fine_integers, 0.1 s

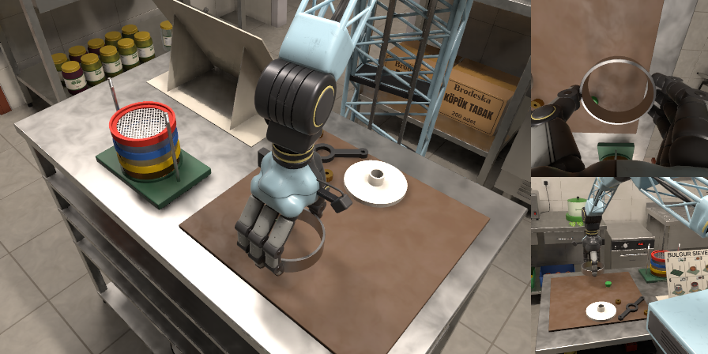R 888 149 101, 1 0 -100, 98 -17 1, 119, tips 0 -74 175, 30 59 178, 0 68 178, -30 61 178. Base. Camera 1326 393 718, -60 -40 -69, -55 84 -1
88753,14887,10139,24039,20151,67,11884,0,-7426,17548,3034,5945,17776,0,6787,17804,-3034,6089,17782,0,0,0

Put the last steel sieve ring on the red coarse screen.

88523,13287,14061,24136,20053,-25,10381,0,-5675,17745,3034,4889,17772,0,5839,17896,-3034,5138,17790,0,0,0
